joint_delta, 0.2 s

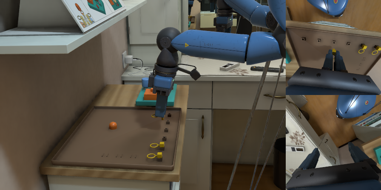R joints 35 -6 118 0 -112 -35, 333 -391 157, 0 0 -100, 0 100 0, 94. L joints 6 -20 114 -2 -86 9, 340 252 71, 14 5 -99, -27 96 1, 11. Torso joints 845. Base. Camera -92 1110 481, 47 -81 -34, -87 -48 -5

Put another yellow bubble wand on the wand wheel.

R500500499500500500500 L396547495496461558489 B500500500
